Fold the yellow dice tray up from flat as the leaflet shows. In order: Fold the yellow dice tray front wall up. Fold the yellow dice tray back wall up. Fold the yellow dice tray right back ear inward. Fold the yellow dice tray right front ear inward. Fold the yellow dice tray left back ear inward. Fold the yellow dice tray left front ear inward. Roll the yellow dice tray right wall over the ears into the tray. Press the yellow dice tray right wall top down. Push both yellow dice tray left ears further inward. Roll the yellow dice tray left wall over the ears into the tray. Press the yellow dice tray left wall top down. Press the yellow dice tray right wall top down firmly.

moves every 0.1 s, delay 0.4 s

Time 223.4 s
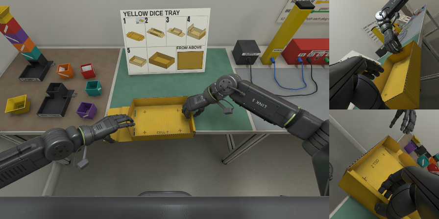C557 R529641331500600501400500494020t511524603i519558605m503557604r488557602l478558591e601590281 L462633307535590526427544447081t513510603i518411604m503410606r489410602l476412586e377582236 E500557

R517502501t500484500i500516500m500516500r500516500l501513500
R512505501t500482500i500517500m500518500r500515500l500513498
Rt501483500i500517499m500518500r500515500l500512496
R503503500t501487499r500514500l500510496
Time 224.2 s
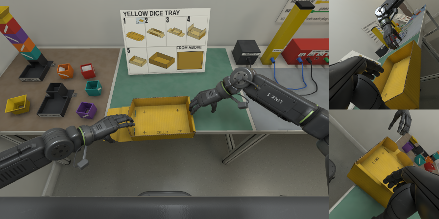C557 R538637332500600500400500494080t513494605i518587605m503586606r489583603l477582589e606586278 L462633307535590526427544447081t513510603i518411604m503410606r489410602l476412586e377582236 E500557

R500499499
hold
R501498499
R501498499
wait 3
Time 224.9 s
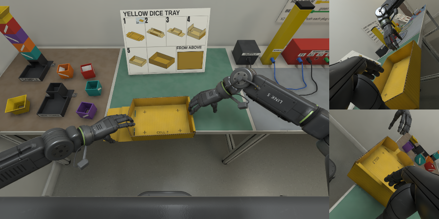C557 R539637332500600500400500494081t513489603i518589604m503589605r489590602l477587586e606586278 L462633307535590526427544447081t513510603i518411604m503410606r489410602l476412586e377582236 E500557

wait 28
R502501500
R503503500
R503504500
R502505500
R501505500
R500506499
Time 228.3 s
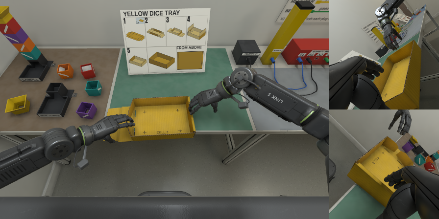C557 R539637332500600500400500494081t513489603i518589604m503589605r489590602l477587586e606586278 L462633307535590526427544447081t513510603i518411604m503410606r489410602l476412586e377582236 E500557

R500506499
R500506499
hold
L500500499
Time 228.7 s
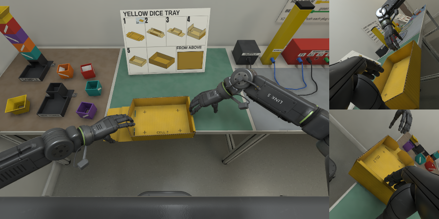C557 R540639333500600500400500494081t513489603i518589604m503589605r489590602l477587586e606586278 L462633307535590526427544447081t513510603i518411604m503410606r489410602l476412586e377582236 E500557

hold
hold
hold
hold
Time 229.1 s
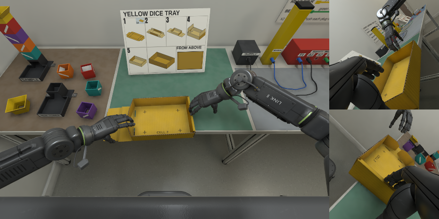C557 R539639333499600501400499494081t513489603i518589604m503590605r489590602l477587586e606587278 L462633307535590526427544447081t513510603i518411604m503410606r489410602l476412586e377582236 E500557

hold
Rm500499502
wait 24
Rm499499501
hold
R500502498 L499501498501499500500
R500496498 L495504495502498499500
R496490498 L491509491503496497500
R488485498 L485514486504494495500
R479484498m500501499 L481518481505492494500
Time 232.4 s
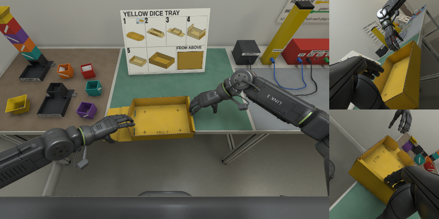C557 R539639333498600501400498494081t513489603i518589604m503590605r489590602l477587586e606587278 L462633307535590526427544447081t513510603i518411604m503410606r489410602l476412586e377582237 E500557

R470486498m501501499 L479521478506491494500
R465490499 L478522478507491494500
R462493499 L478523479507491493500
R460496499 L478524479507491493500
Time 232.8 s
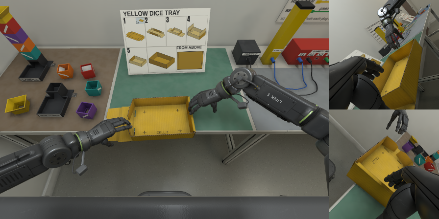C557 R538637332499600500400499494081t513489603i518589604m503589606r489590602l477587586e606586278 L459636305537588531431548445081t513510603i518411604m503410606r489410602l476412586e376580233 E500557

R460498498 L478524479507491493500
R460501497 L479524478507491494500e503505491
R461504497 L480524478507491494500
R464510498 L484526482507491494500
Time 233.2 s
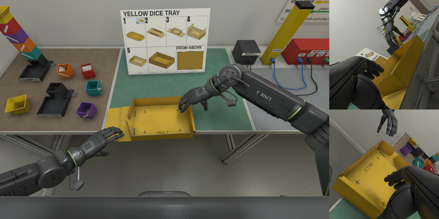C557 R527634332500600500400500494081t513489603i518589604m504590605r489590602l477587586e602587283 L452642299539582541441557443081t513510603i518411604m503410606r489410602l476412586e375576229 E500557

R470519499 L492530489507492494500
R477527499 L498533495507492495500
R485533498 L503535498507492495500
R491533498 L505536499507492495500
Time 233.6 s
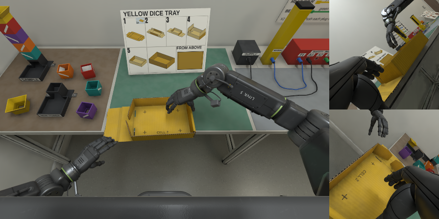C557 R514634332500600500400500494081t513489603i518589604m504590605r489590602l477587586e595590287 L445650293541576551451565442081t513510603i518411604m503410606r489410602l476412586e376577226 E500557

R495530498 L505537500506493496500
R498524498 L505536504506495496500
R499520498 L504535508504497497500
R500516499 L502529515503499498500
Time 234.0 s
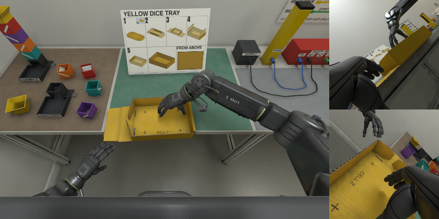C557 R507643332500600500400500494081t513489603i518589604m504590605r489590602l477587586e588594289 L444660291541569560461573444081t513510603i518411604m503410606r489410602l476412586e382588221 E500557

R501513500 L500520522502499499500
R501511500 L499510525
R501509500 L499503524
R501506499 L498500518
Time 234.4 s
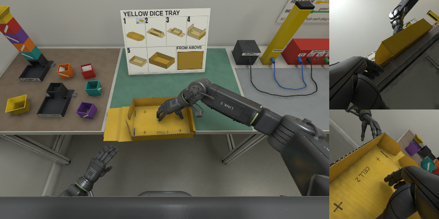C557 R506651331500600500400500494081t513489603i518589604m504590605r489590602l477587586e585597288 L445671293540563567467578447081t513510603i518411604m503410606r489410602l476412586e391600221 E500557

hold
hold
hold
hold
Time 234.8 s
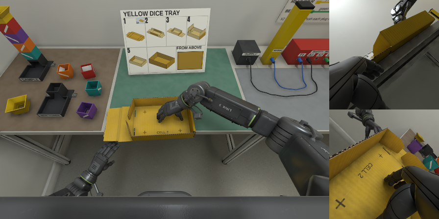C557 R506654332499600500400499494081t513489603i518589604m504590605r489590602l477587586e584598288 L445675301540561568468579448081t513510603i518411604m503410606r489410602l476412586e395606225 E500557

hold
Rm500499501 L501499500
hold
hold
Rm499499502
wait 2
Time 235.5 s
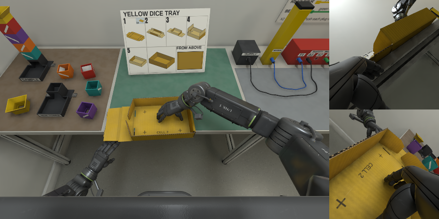C557 R506654332498600501400498494081t513489603i518589604m504590605r489590602l477587586e584599287 L444675303540562568468579447081t513510603i518411604m503410606r489410602l476412586e395606227 E500557

L500500500
hold
hold
hold
hold
hold
hold
Rm500499500
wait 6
Rm499498501
hold
Rm499498502
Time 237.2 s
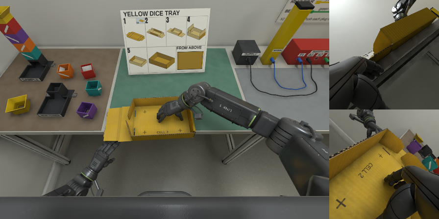C557 R506654332498600501400498494081t513489603i518589604m504590605r489590602l477587586e584599287 L444675303540562568468579447081t513510603i518411604m503410606r489410602l476412586e395606227 E500557

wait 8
Rm500498500
hold
hold
hold
hold
hold
Rm499498502
hold
hold
hold
hold
hold
hold
hold
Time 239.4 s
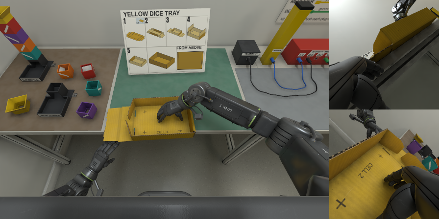C557 R506654332498600501400498494081t513489603i518589604m503590605r489590602l477587586e584599288 L444675303540562568468579447081t513510603i518411604m503410606r489410602l476412586e395606227 E500557

Rm500498501
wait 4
Le508505489
Le516509479
Rm499498500 Le522512472
L500500499500500500500e526513471
Le528514473
Le531514475
Le533514477
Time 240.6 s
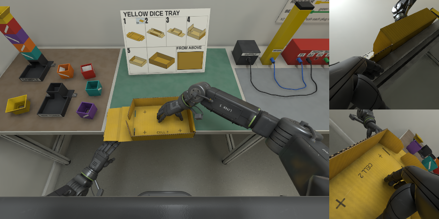C557 R506654332498600501400498494081t513489603i518589604m504590605r489590602l477587586e584599287 L445675303540561568468579448081t513510603i518411604m503410606r489410602l476412586e397607224 E500557

L499501496e531512479
Rm500498502 L499501488
L500497480499500501500
L501487473497498502500
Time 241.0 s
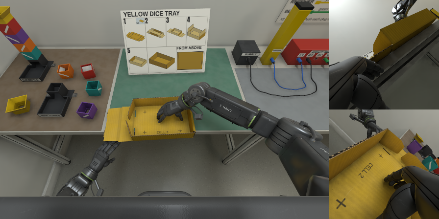C557 R506654332498600501400498494081t513489603i518589604m503590605r489590602l477587586e584599287 L445675303541561568468579448081t513510603i518411604m503410606r489410602l476412586e405612216 E500557

L502475472495497503500
L503463475492495504500
L505455481490493506500
L506450489488491507500
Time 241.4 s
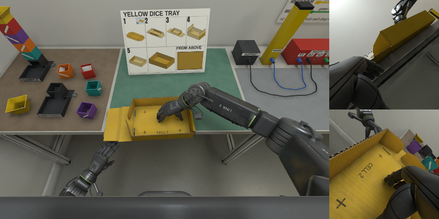C557 R506654332498600501400498494081t513489603i518589604m503590605r489590602l477587586e584599287 L444675299540562567468578447081t513510603i518411604m503410606r489410602l476412586e412614210 E500557

L507448496486490507500
L508449503485490507500
L509453511484490506500
L510461522484490506500
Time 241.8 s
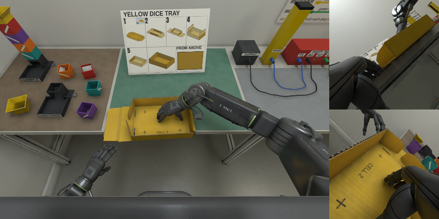C557 R506654332498600501400498494081t513489603i518589604m503590605r489590602l477587586e584599288 L445666293534569564467573440081t513510603i518411604m503410606r489410602l476412586e410605197 E500557

L511468531483489505500
L511474536483489505500e487522542
L511476538483489505500
L510477539483490505500
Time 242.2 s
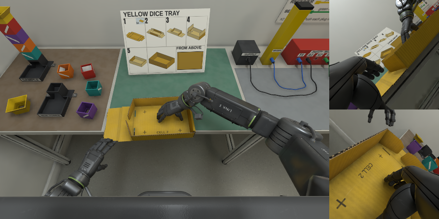C557 R506654332498600501400498494081t513489603i518589604m503590605r489590602l477587586e584599288 L447649293521582553470557424081t513510603i518411604m503410606r489410602l476412586e406596190 E500557

L509479540483490505500
L508486541482490505500
L507495541482490504500e512528573
Rm500498500 L505504541482490504500
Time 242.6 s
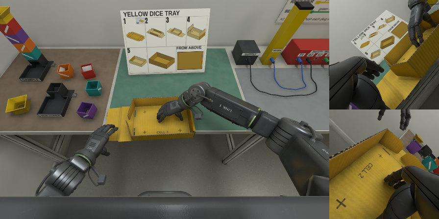C557 R506654332498600501400498494081t513489603i518589604m503590605r489590602l477587586e584599288 L450642303512590541476543413081t513510603i518411604m503410606r489410602l476412586e402602200 E500557

L505511539482490503500
L506519535484491502500
L509524528486493501500
Rm499497501 L510525519490495501500
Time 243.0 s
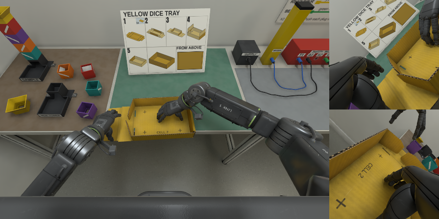C557 R506654332498600501400498494081t513489603i518589604m503590605r489590602l477587586e584599287 L452638315504597524485524404081t513510603i518411604m503410606r489410602l476412586e404612222 E500557

L512522511
Rm499497502 L516516505
L520509502499499500500
L524504501
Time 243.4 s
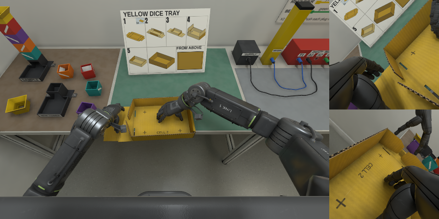C557 R506654332498600501400498494081t513489603i518589604m504590604r489590602l477587586e584599287 L454643326500600506494506400081t513510603i518411604m503410606r489410602l476412586e411618239 E500557

L526501502
L528500502
L529499501e526508506
Rm500497501 L528499501
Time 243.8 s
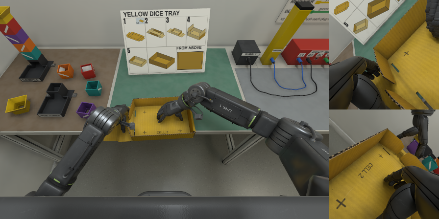C557 R506654332498600501400498494081t513489603i518589604m503590605r489590602l477587586e584599287 L459649329499600500497500400081t513510603i518411604m503410606r489410602l476412586e417621244 E500557

L527498501
L525499501
L523499501
L520499501i501500500
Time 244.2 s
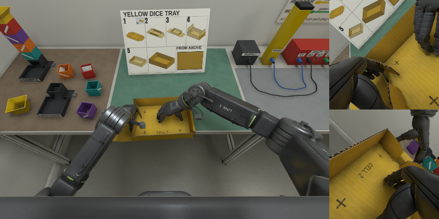C557 R506654332498600501400498494081t513489603i518589604m503590605r489590602l477587586e584599287 L468649330499600500497500400081t513510603i517411604m503410606r489410602l476412586e423623246 E500557

L518499500t501500500
L515500500t501499500i501501500
L512500499t501498501i500502501
Rm500496502 Lt501497501i500503501
